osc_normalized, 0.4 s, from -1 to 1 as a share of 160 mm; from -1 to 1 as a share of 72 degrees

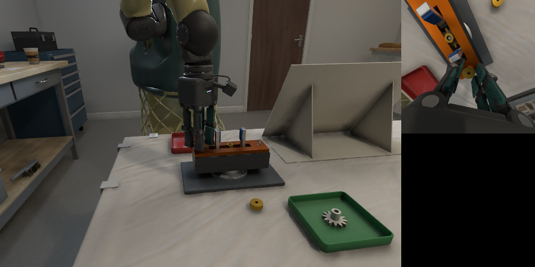R 666 -289 108, 0 0 -100, 37 -93 0, 28. Base. Camera 1126 -552 334, -80 47 -37, 51 86 -1

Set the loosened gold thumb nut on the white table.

[0.003, -0.001, 0.002, -0.001, 0.002, 0.003, 0.77, 0.000, 0.000, 0.000]
